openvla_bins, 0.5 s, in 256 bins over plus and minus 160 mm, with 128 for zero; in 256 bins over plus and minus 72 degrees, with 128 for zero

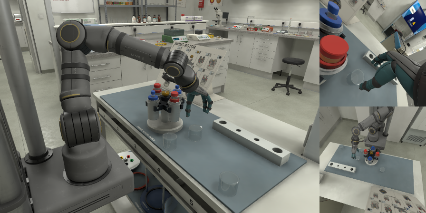R 134 18 786, -1 91 42, 88 -19 44, 65, tips 13 0 105, 18 78 106, 4 78 105. Base. Camera 462, 1 -91 -42

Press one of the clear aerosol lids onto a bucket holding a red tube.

129 143 134 128 121 125 204 128 128 128 128 128 128 128 128 128 128 128 128
